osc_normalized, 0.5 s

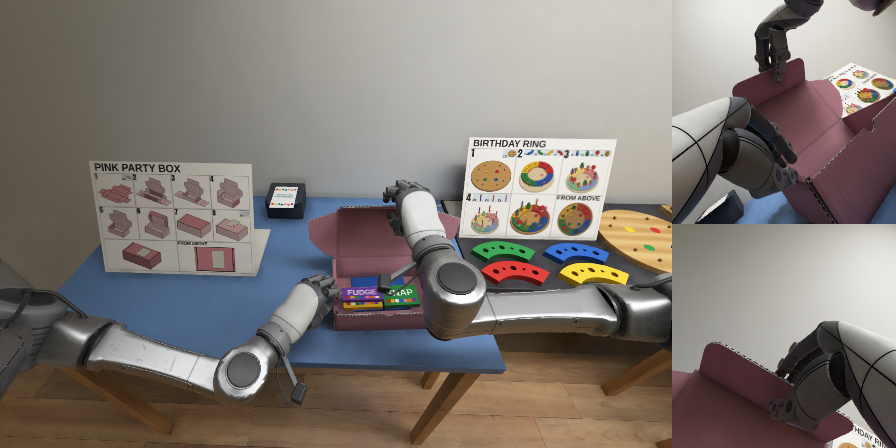R 599 -113 1064, 81 14 -57, 57 3 82, 20, tips 16 33 134, 25 68 135, 7 68 135, -11 70 132. L 490 9 902, 61 -42 -67, -55 38 -74, 4, tips 17 -40 134, 25 -61 136, 7 -61 136, -11 -61 132. Base. Head 0 41. Camera 139 0 1427, 75 0 -66, 0 -100 0

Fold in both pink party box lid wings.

[-0.202, -0.138, 0.125, 0.007, -0.006, 0.008, 0.63, 0.000, 0.000, 0.000, 0.000, 0.000, 0.000, 0.000, 0.000, 0.000, 0.000, -0.007, 0.000, 0.028, 0.099, 0.161, -0.007, -0.007, 0.007, 0.91, 0.000, 0.000, 0.000, 0.000, 0.000, 0.000, 0.000, 0.000, 0.000, 0.000, 0.000, 0.000, 0.000, 0.000, 0.000, 0.000, 0.000]
